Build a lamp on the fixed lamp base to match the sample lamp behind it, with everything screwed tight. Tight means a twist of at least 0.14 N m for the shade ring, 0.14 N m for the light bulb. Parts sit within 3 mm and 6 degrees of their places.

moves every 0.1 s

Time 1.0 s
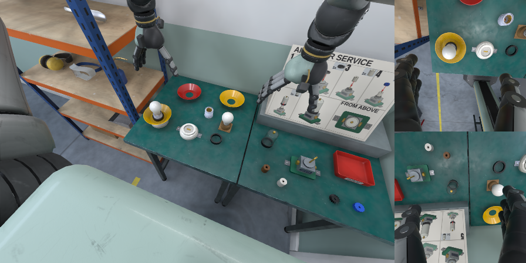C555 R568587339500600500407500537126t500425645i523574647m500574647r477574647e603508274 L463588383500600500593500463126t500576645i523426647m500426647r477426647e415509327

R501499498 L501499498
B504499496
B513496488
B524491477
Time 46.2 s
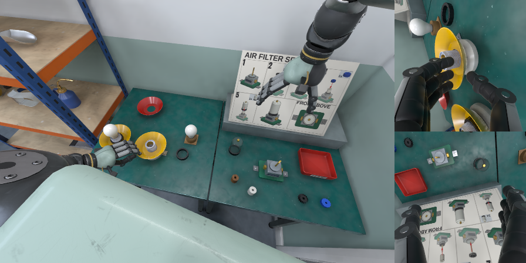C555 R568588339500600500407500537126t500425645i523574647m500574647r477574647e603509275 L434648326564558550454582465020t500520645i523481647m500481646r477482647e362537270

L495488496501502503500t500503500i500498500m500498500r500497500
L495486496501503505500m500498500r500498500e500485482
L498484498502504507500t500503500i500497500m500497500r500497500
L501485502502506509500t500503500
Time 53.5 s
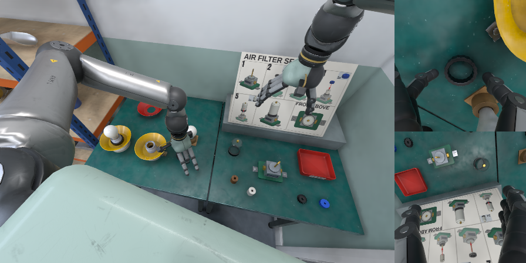C555 R568590339500600500407500537126t500425645i523574647m500574647r477574647e604510275 L483662333500600500453500588071t500546645i523399631m500457646r477399631e418555338

L500505499t500498500i500499499m500507500r500499499
L500503499t500499500i500498498m500501500r500498498
Lt500498500m500502500
L500500499t500498500i500497497m500497500r500497497
Lm500498500
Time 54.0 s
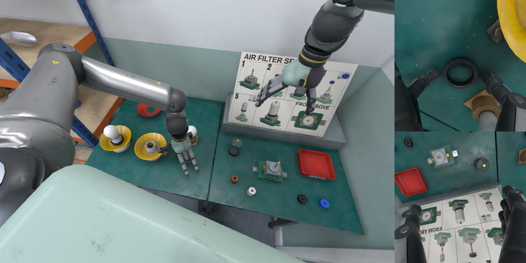C555 R568590339500600500407500537126t500425645i523574647m500574647r477574647e604510275 L483663333500600500453500588068t500545645i523400632m500459646r477400631e418557338

Li500496497
Lt500499500i500497497m500502500r500498498
L499499499i500498498m500502500
Lt500496500i500502501m500507500r500499499
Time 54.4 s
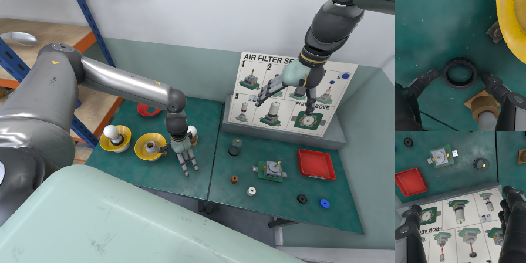C555 R568590339500600500407500537126t500425645i523574647m500574647r477574647e604510275 L482663333500600500453500588066t500544645i523398629m500460646r477401632e418557338

L499500498t500499500i500499500m500501500r500497497
Lt500496500m500503500
L500499499t500499500m500502500
Lt500495499i500502502m500508499r500498498
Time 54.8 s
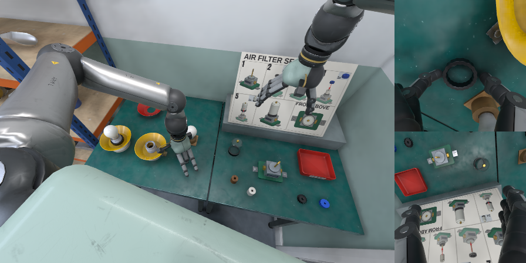C555 R568590339500600500407500537126t500425645i523574647m500574647r477574647e604510275 L482663333500600500453500588060t500541645i523398629m500464646r477401632e418557338

Lt500498500i500499500m500501500r500496497
Lt500498500m500502500
Lt500495500i500502502m500507500r500498498
Lt500491499i500505504m500513498r500503503
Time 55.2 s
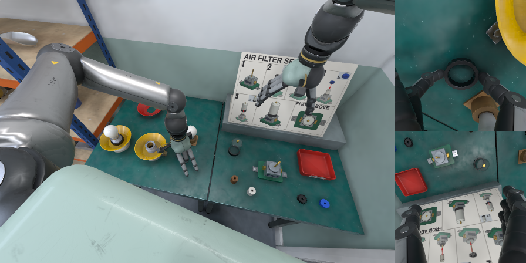C555 R568590339500600500407500537126t500425645i523574647m500574647r477574647e604510275 L482663333500600500453500588053t500538645i523399631m500468646r477399631e418557338

Lt500491499i500507506m500513498r500506505
Lt500489498i500507505m500513497r500506505
Li500506505m500513497r500506505
Li500507505r500506505
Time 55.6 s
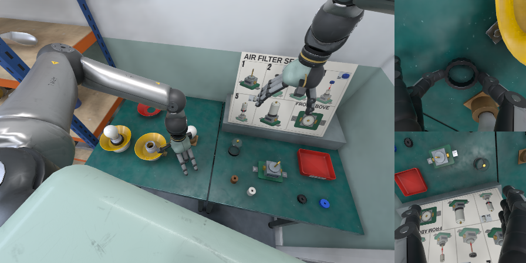C555 R568590339500600500407500537126t500425645i523574647m500574647r477574647e604510275 L482663333500600500453500588051t500537645i523407637m500468646r477406636e418557338

Li500507504r500507505
hold
Li500504503m500514497
L500498498i500506503
L500496498
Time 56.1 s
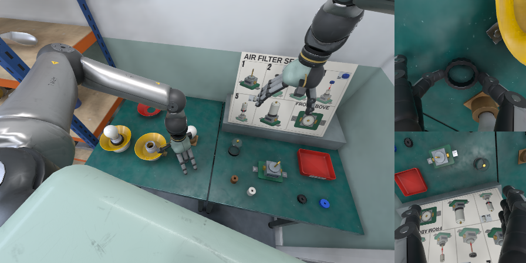C555 R568590339500600500407500537126t500425645i523574647m500574647r477574647e604510275 L482663333500600500453500588051t500537645i523414642m500468646r477411640e418557338

L500493499i500501500r500501501
L500491499i500502501
L500490500i500504501r500500499
L501491500
